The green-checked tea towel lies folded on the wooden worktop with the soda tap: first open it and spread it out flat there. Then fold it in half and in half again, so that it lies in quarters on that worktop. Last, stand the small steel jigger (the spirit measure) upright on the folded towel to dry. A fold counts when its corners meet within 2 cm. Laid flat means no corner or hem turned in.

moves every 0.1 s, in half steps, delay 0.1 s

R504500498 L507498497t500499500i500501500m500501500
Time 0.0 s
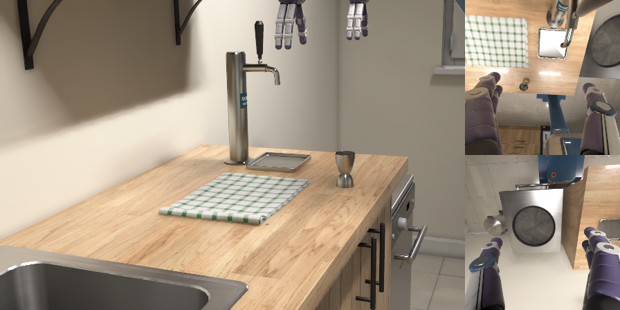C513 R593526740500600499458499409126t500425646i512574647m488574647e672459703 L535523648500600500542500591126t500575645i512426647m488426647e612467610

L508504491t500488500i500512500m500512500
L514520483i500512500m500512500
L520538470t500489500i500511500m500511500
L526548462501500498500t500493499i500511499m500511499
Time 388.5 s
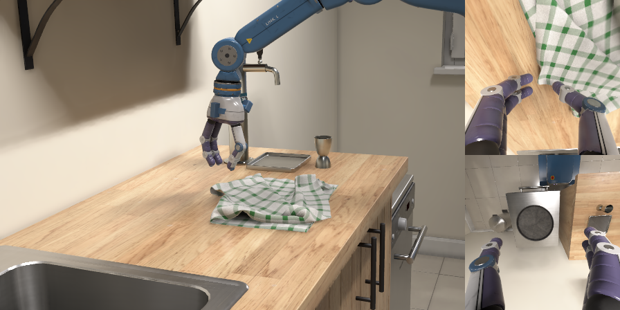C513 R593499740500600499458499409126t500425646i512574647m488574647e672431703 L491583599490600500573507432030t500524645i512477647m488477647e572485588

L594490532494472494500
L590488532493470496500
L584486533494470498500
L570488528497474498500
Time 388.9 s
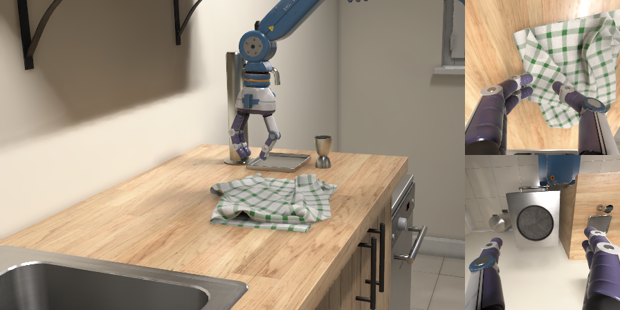C513 R593499740500600499458499409126t500425646i512574647m488574647e672431703 L509581607493600495585503448030t500524645i512477647m488477647e578470589

L558488522497480498500
L535492509497488498500
hold
hold
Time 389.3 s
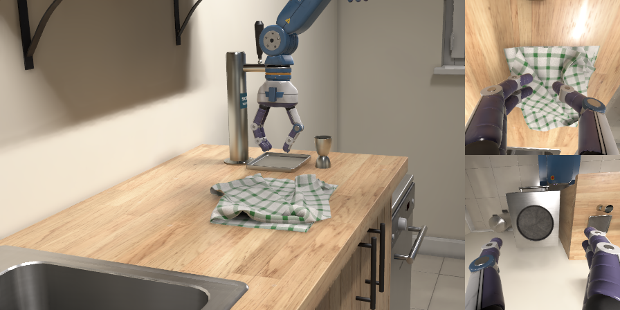C513 R594499740500600499458499409126t500425646i512574647m488574647e672431703 L521579613495600492592501460030t500524645i512477647m488477647e583463593

hold
hold
hold
L503498495
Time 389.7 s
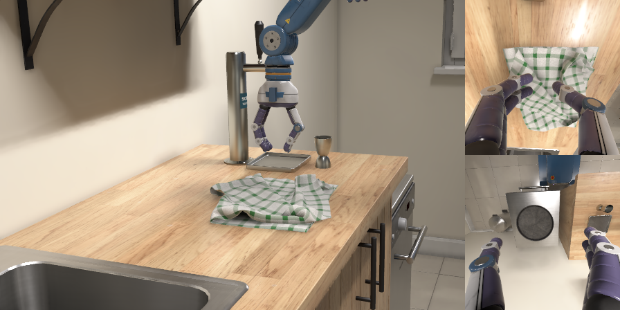C513 R593499740500600499458499409126t500425646i512574647m488574647e672431703 L521579613496600492592501461030t500524645i512477647m488477647e583463593

hold
hold
hold
L503520507504498498500t500497499i500503499m500502499
L502544518507496497500t500494499i500505499m500505499
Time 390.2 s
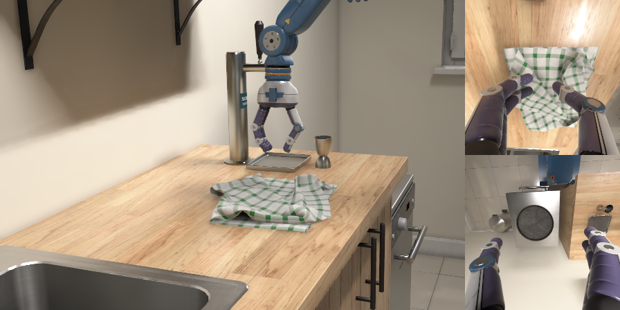C513 R593499740500600499458499409126t500425646i512574647m488574647e672431703 L521579613496600492592501461030t500524645i512477647m488477647e582463593

L502562526509496497500t500498500i500502500m500502500
L501568527511498495500t500501501i500499501m500500501
L504562519508498496500
L504548508506498499500i500499500
